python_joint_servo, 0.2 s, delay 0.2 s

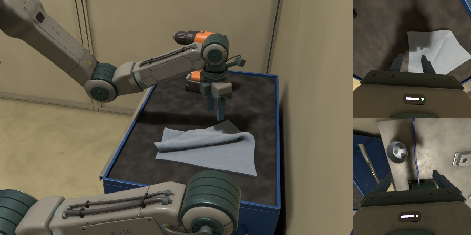R joints 48 0 68 0 -116 0, 725 -239 204, 0 0 -100, 0 -100 0, 110. L joints 36 12 80 9 -112 34, 670 352 149, 6 4 -100, 60 -80 1, 50. Torso joints 915. Camera 748 -546 770, -18 79 -59, 98 22 0
right.servo_j([0.837, 0.000, 1.187, -0.001, -2.020, 0.000])
right.gripper.move(0.110)
left.servo_j([0.624, 0.213, 1.392, 0.154, -1.957, 0.591])
left.gripper.move(0.050)
torso.move(0.915)

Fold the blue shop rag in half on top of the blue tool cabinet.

right.servo_j([0.836, 0.000, 1.191, -0.001, -2.023, 0.000])
left.servo_j([0.741, 0.253, 1.078, 0.189, -1.823, 0.661])
